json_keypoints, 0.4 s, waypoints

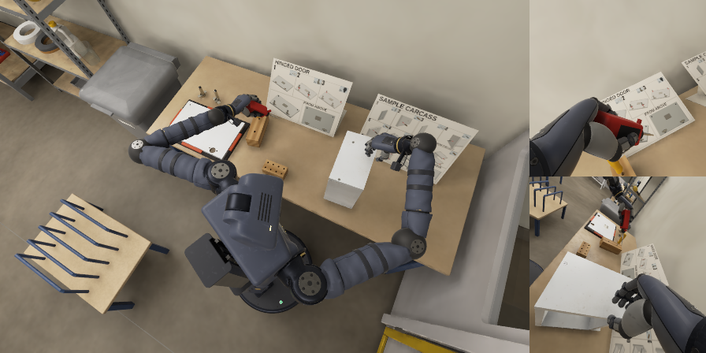R 588 -34 308, 0 3 -100, -15 99 3, 21, tips 15 29 124, 21 65 125, 4 65 125, -13 66 122, -28 68 109. L 392 478 287, 52 -12 -85, -83 -31 -46, 28, tips 37 -28 122, 17 -75 126, 3 -65 124, -12 -62 121, -28 -83 110. Base. Camera 32 -226 1282, 17 38 -91, 78 -61 -11
{"right": {"points": [587.7, -37.4, 427.7, 590.8, -54.4, 307.2, 584.7, -13.6, 308.3], "thumb": [15.3, 28.8, 124.0], "index": [21.0, 64.8, 125.4], "middle": [4.0, 65.2, 125.0], "ring": [-12.8, 65.6, 121.6], "little": [-27.8, 67.5, 109.1]}, "left": {"points": [330.0, 492.7, 388.4, 372.1, 470.4, 275.7, 411.7, 485.1, 297.7], "thumb": [37.0, -27.5, 122.1], "index": [17.1, -74.9, 125.8], "middle": [3.2, -65.4, 124.2], "ring": [-12.0, -61.7, 120.6], "little": [-27.7, -82.7, 109.8]}, "base": [0.0, 0.0, 0.000]}

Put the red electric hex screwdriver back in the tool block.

{"right": {"points": [587.6, -37.7, 427.9, 590.7, -54.9, 307.3, 584.6, -13.7, 308.5], "thumb": [15.5, 28.8, 124.0], "index": [21.1, 64.7, 125.4], "middle": [4.0, 65.0, 125.2], "ring": [-12.8, 65.7, 121.7], "little": [-27.7, 67.7, 109.1]}, "left": {"points": [350.7, 509.7, 376.4, 367.8, 501.6, 256.8, 397.3, 513.1, 264.7], "thumb": [25.3, -67.0, 104.1], "index": [19.2, -43.0, 115.5], "middle": [4.8, -54.5, 119.7], "ring": [-12.0, -61.5, 120.6], "little": [-27.6, -82.6, 109.8]}, "base": [-0.2, 0.0, 0.000]}
